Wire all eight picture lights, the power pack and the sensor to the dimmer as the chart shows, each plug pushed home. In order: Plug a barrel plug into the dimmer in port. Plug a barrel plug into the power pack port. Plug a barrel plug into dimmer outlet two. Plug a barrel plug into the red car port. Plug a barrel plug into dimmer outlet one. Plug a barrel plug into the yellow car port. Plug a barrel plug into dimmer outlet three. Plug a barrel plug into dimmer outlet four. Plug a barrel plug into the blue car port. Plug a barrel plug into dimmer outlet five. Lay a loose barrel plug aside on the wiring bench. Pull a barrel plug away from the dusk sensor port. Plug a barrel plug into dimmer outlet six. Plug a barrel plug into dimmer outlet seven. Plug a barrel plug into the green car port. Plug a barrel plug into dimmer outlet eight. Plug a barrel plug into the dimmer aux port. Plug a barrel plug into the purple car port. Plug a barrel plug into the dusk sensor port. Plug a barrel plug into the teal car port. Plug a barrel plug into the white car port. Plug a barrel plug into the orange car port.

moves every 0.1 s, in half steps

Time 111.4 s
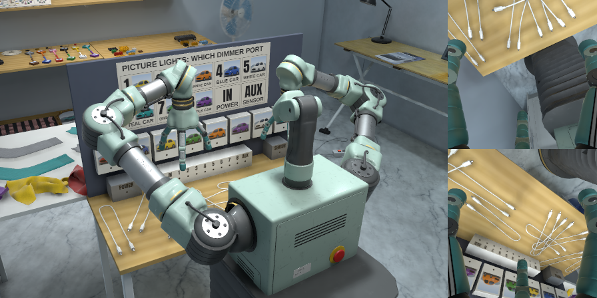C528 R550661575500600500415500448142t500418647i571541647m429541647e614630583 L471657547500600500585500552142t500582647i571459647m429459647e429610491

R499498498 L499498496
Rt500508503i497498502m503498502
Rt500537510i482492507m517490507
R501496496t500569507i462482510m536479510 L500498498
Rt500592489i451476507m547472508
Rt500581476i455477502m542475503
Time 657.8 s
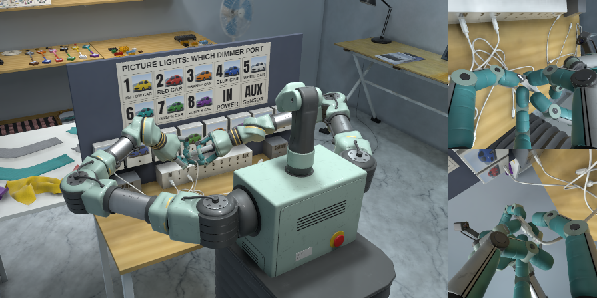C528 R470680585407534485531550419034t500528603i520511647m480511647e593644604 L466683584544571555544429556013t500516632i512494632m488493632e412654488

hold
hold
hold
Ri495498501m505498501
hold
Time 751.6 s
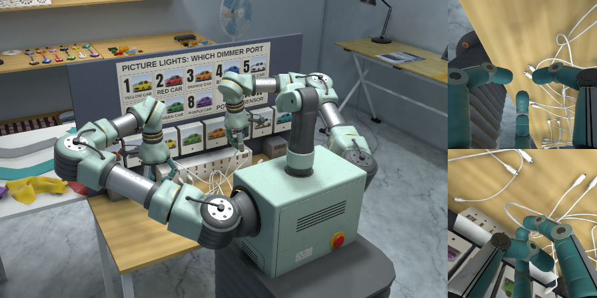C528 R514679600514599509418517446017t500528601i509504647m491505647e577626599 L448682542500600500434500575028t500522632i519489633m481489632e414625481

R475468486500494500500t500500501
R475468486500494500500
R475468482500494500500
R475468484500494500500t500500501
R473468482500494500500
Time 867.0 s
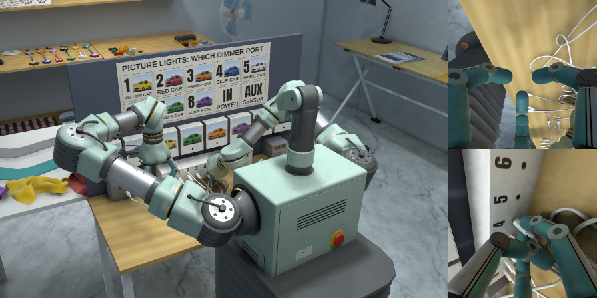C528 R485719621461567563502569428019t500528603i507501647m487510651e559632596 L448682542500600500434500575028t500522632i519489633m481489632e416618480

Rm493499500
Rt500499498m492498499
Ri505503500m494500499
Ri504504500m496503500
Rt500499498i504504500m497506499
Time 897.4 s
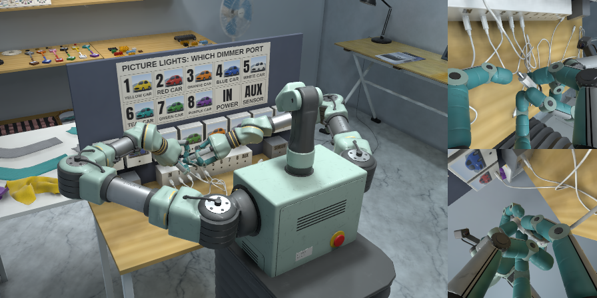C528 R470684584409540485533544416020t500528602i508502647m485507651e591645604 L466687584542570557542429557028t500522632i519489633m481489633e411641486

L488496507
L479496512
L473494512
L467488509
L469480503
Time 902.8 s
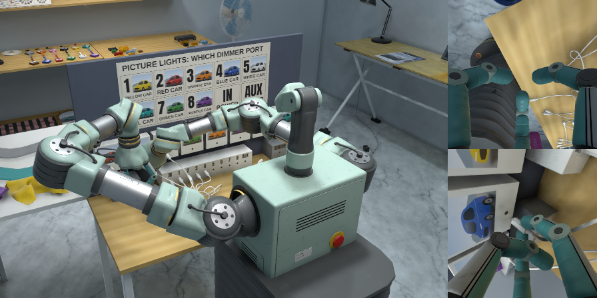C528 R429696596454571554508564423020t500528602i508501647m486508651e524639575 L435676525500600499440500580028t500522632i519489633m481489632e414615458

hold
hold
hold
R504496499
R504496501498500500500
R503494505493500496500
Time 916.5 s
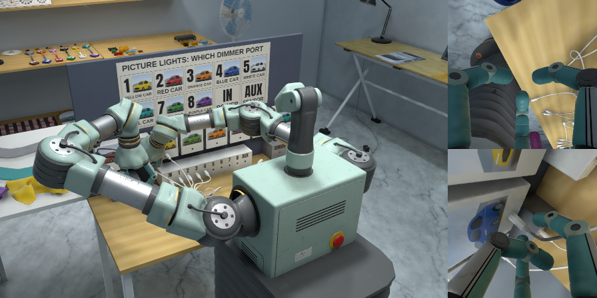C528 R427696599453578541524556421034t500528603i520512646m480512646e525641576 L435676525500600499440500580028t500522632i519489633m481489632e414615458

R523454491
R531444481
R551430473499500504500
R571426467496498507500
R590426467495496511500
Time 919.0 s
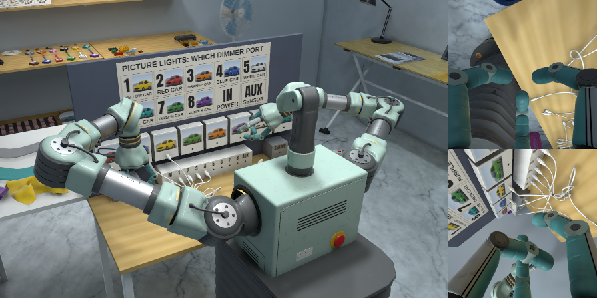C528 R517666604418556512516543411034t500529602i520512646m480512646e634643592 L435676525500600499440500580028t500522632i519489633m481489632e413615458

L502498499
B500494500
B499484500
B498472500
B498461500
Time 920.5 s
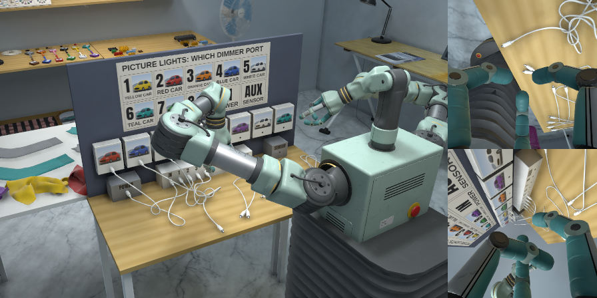C528 R576666637418556512516543411034t500528602i520512646m480512646e693643624 L495676558499600499440500580028t500522632i519489633m481489632e473615490

B499471500
B499482500
hold
hold
hold
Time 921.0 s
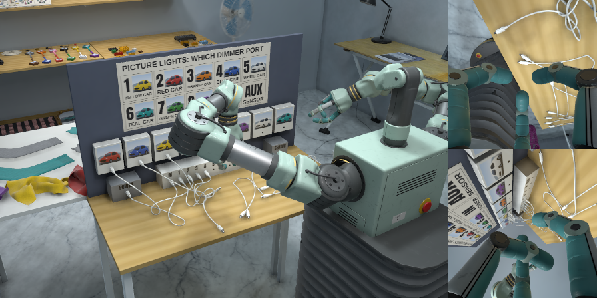C528 R583666640418556512516543411034t500529602i520512646m480512646e700643628 L502676561500600499440500580028t500522632i519489633m481489632e480616494

hold
hold
hold
hold
hold
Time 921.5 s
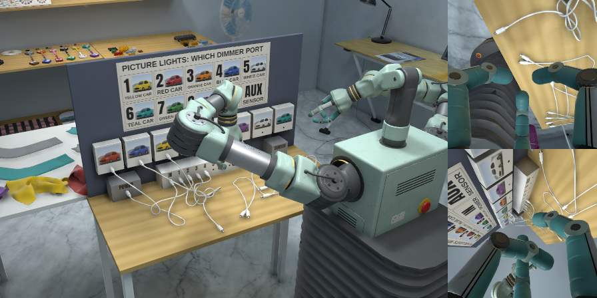C528 R583666640418556512516543411034t500528602i520512646m480512646e701643628 L502676561500600499440500580028t500522632i519489633m481489632e480615495

hold
hold
hold
hold
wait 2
L502514492500492500500
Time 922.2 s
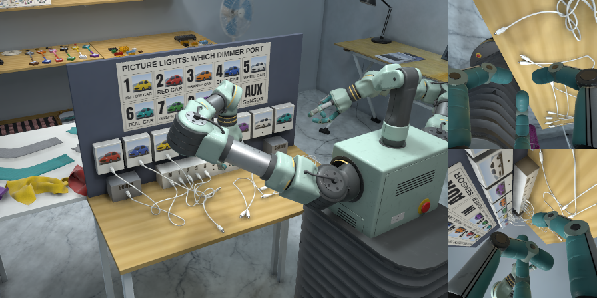C528 R583666640418556512516543411034t500528602i520512646m480512646e701643628 L502676561500600499440500580028t500522632i519489633m481489632e480615494

L506534485500482500500
L510560476500472500500
L511576472502464500500
L512590468500462500500
L509598469500462500500
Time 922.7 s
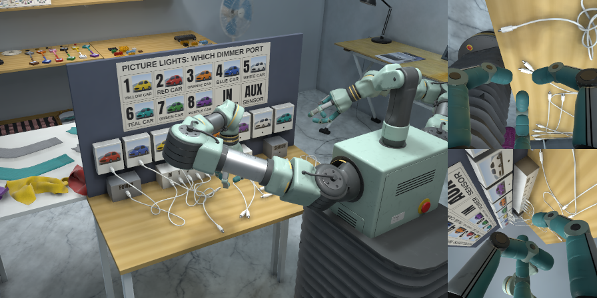C528 R583666640418556512516543411034t500528603i520512646m480512646e701643628 L504692556500600499423500564028t500522632i519489633m481489632e477623492

L509604471500466500500
L510606474502470500500
L509608478502476500500e488552506
L506604481500480500500
L505592487500486500500
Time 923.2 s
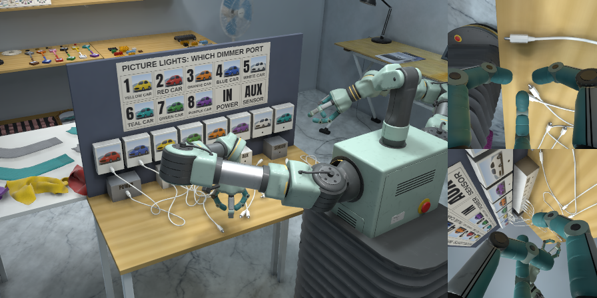C528 R583666640418556512516543411034t500529602i520512646m480512646e701643628 L506717551500600499411500546028t500522632i519489633m481489632e474636492

L504574491500490500500
L501544494
L501518496
L500500498502500500500
hold
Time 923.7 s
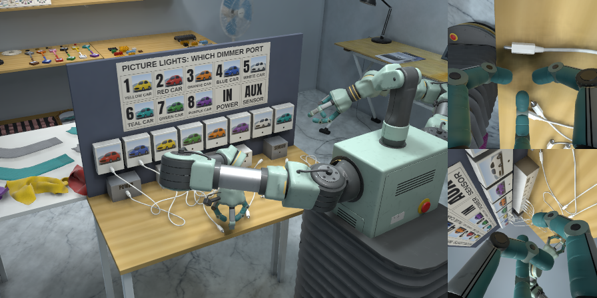C528 R583666640418556512516543411034t500528602i520512646m480512646e701643628 L506725550500600499410500543028t500522632i519489633m481489632e473641493

hold
L500498498
hold
hold
L500498498
hold
L500498500
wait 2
L500498498
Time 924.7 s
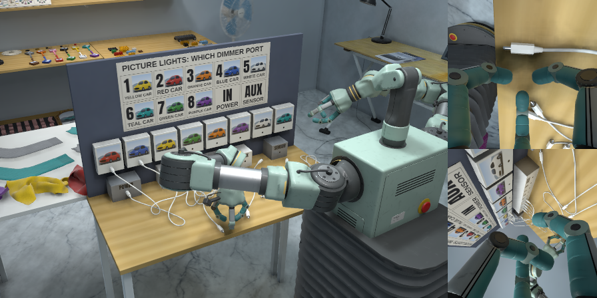C528 R583666640418556512516543411034t500528603i520512646m480512646e701643628 L506725550500600500410500543028t500522632i519489633m481489632e473642493

L500502498
L502508499
L504514501
L506512501
L506508508
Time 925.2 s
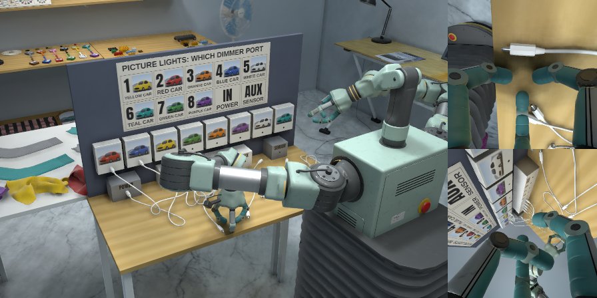C528 R583666640418556512516543411034t500529602i520512646m480512646e701643628 L506727551500600499410500543028t500522632i519489633m481489632e473643494

L509504514
L514502520
L518500521
L520498519
L523498518
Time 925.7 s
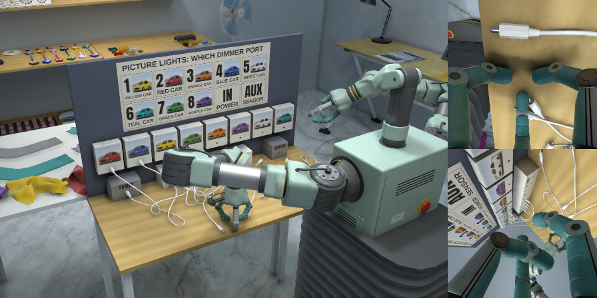C528 R583666640418556512516543411034t500528602i520512646m480512646e701643628 L509728555500600499410500543028t500522632i519489633m481489632e473643500

L525498518
L528498519
L526498520
L524498522e510494543
L521498525
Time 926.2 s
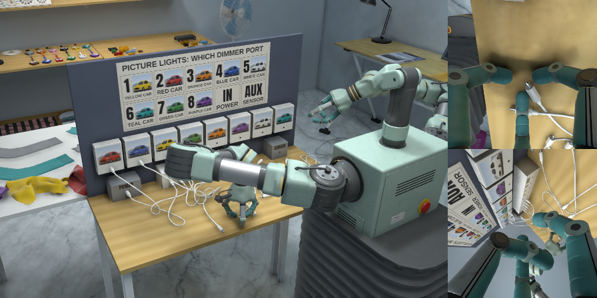C528 R583666640418556512516543411034t500528603i520512646m480512646e701643628 L515728560500600499410500544028t500522632i519489633m481489632e474643509

L518496527
L515496524
L512498519
L507498512
L498498501
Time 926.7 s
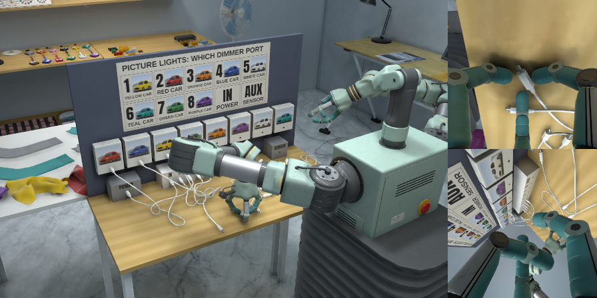C528 R583666640418556512516543411034t500529602i520512646m480512646e701643628 L518728565500600499410500543028t500522632i519489633m481489632e476642515

L493498494
hold
hold
hold
hold
L499498498500504500500
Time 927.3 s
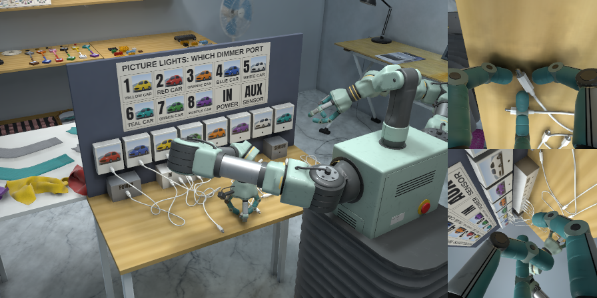C528 R583666640418556512516543411034t500529602i520512646m480512646e701644628 L517728565500600500410500543028t500522632i519489633m481489632e476643514

L499500496
L499500496500504500500
L499502498
L500500498
hold
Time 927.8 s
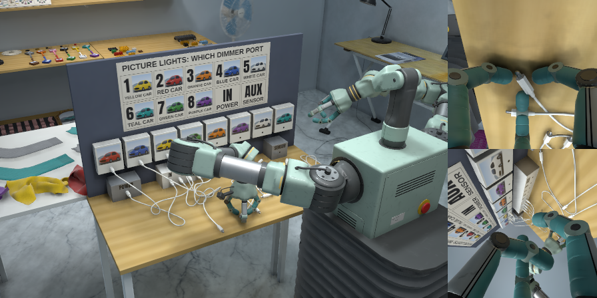C528 R583666640418556512516543411034t500528602i520512646m480512646e701644628 L516729564500600499411500546028t500522632i519489633m481489632e476643514

hold
L500498498
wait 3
L500500498
hold
hold
Lt500496500i496502500m503502500
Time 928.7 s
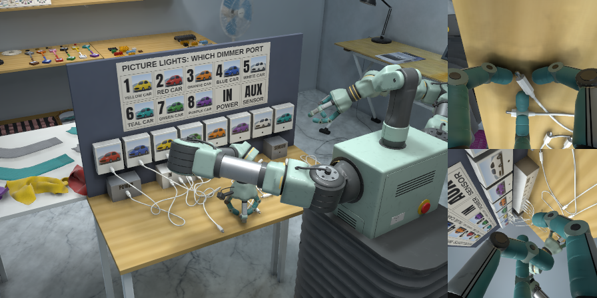C528 R583666640418556512516543411034t500529602i520512646m480512646e701644628 L516729564500600499411500546028t500522632i519489633m481489632e476643514

Lt500495500i496503500m504502500
Li496503500
Lt500496500i496503500m504502500
Lt500497500i496502500m504502500
Lt500502500i496502500m500500501
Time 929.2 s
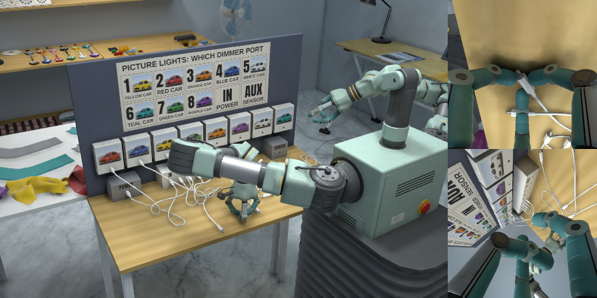C528 R583666640418556512516543411034t500528602i520512646m480512646e701644628 L516729564500600499411500546017t500517633i514492633m485491632e476643514

Lt500500499i498501499m501501499
Lt500498498i496502497m503502497
Li499501498m502502498
Lt500497499
Li500502499m500501500
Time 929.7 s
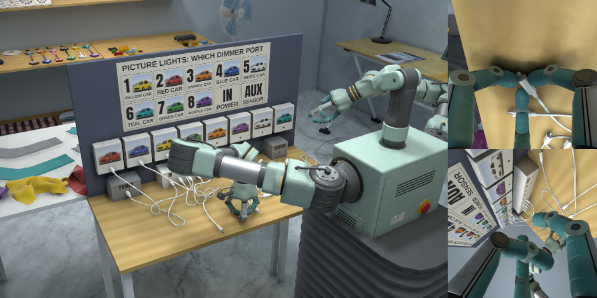C528 R583666640418556512516543411034t500528603i520512646m480512646e701644628 L516729564500600499411500546015t500517632i512492632m487492631e476643514

hold
L500492498
L500484498
L500478498
L500476498
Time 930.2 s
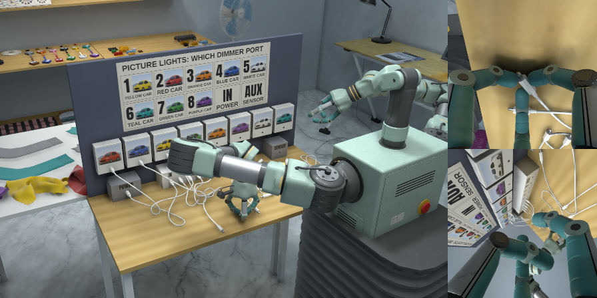C528 R583666640418556512516543411034t500529602i520512646m480512646e701644628 L516727564500600499411500545015t500517632i512493631m487492631e476642514

L502476499
L503476497
L501480496
L500488498
hold
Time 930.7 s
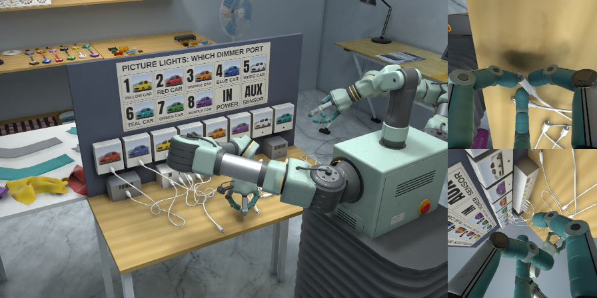C528 R583666640418556512516543411034t500528602i520512646m480512646e701644628 L516723564500600499411500546015t500517632i512493631m487492631e476640512

hold
hold
R494500492500498500500 L487492503500504500500
R484502488500496502500 L471484510500506500500
R473504482500494502500 L454472520500512500500
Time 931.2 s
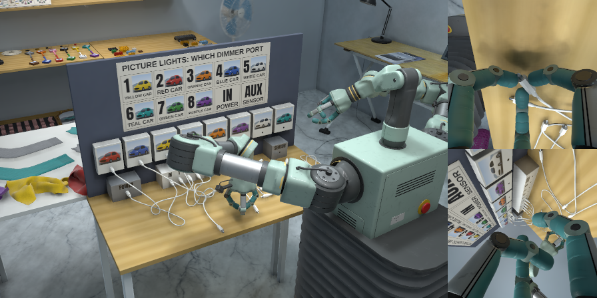C528 R582666639418556511517543411034t500528603i520512646m480512646e700644629 L514722565500600499412500547015t500517632i512493631m487492631e476639512

R466504480497494503500 L446466529500518500500
R464506477497494503500 L452462538501526502500
R464506477497494503500 L463462545503530505500
R465506475499492504500 L475462548506534508500t500497498i500502500m500502500
R465506475499492504500 L483464545508534510500
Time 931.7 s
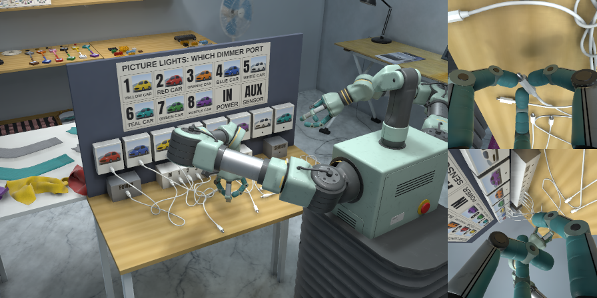C528 R574668635416554506521542412034t500528602i520512646m480512646e693645632 L504714574498600501423498563015t500517632i512493631m487492631e477634513

R465506475499492504500e466500515 L489464540510536510500
R465506475497494503500 L493462539512536511500
R465506475497494503500 L500454543512536509500
R465508475497492503500 L508448545514534509500
R464506477499492504500 L515442549514532509500
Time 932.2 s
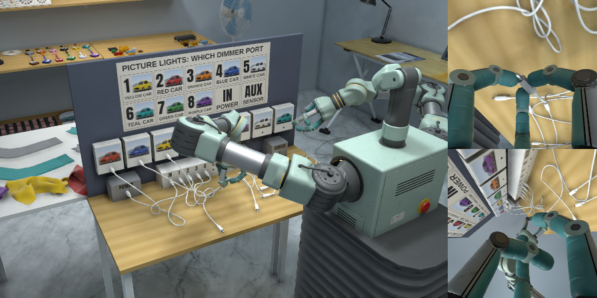C528 R566670630415552500525541412034t500529602i520512646m480512646e686646635 L503705584492599511444486581015t500516631i513493632m486492632e479628516

R464506477499492504500 L520442548517532508500
R464506477497494503500 L522446546517532508500e514472518
R464506477497494503500 L523452542517534508500
R465506475497492503500 L524460536517534506500
R465506475498492501500 L522470530518534504500
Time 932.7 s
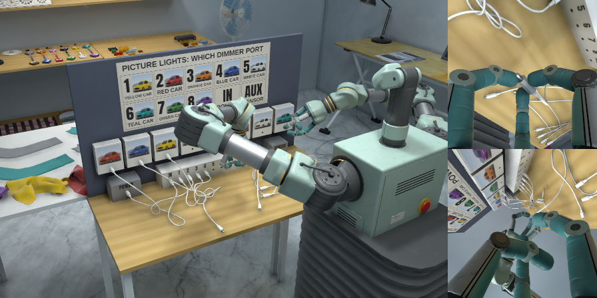C528 R557672625413550495529540413034t500528602i520512646m480512646e678648638 L507694595490596526468473591015t500516631i513493632m486492632e482622519

R463506475498492501500 L520478527518534504500
R462506477497494503500 L517482524519534505500
R464506477497494503500 L515484522520532503500
R464506477497494503500 L516486520518532502500
R465506475499492504500e460506505 L516488518518534500500
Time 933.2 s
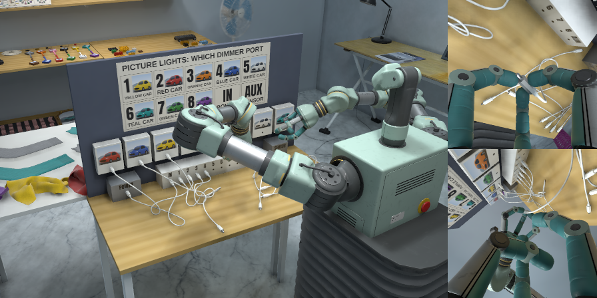C528 R549674620413548489533539414034t500528603i520512646m480512646e669650639 L511690602496591541492459591015t500516631i513493632m486492632e480624517

R465508475497492503500 L516488520518534500500
R465508475498492501500 L512488517519534498500
R464506477498494501500 L512488517519532498500
R468506480498494501500 L511490515519532496500
R477504484497496503500 L511492513520534494500
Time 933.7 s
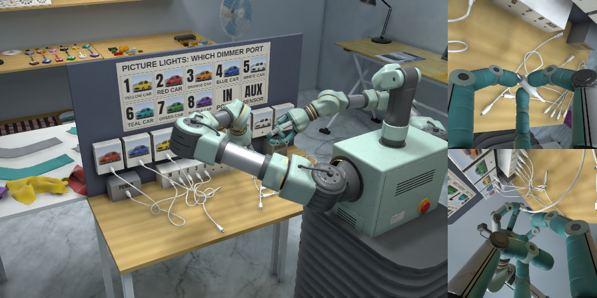C528 R540676615413546483537537415034t500529602i520512646m480512646e660652640 L515688607509584553515447583015t500516631i513493632m486492632e478629513

R486500489 L511492513520534494500
L512494511518534494500
L510496509518532494500
L508496508518532492500
L507498506516528491500
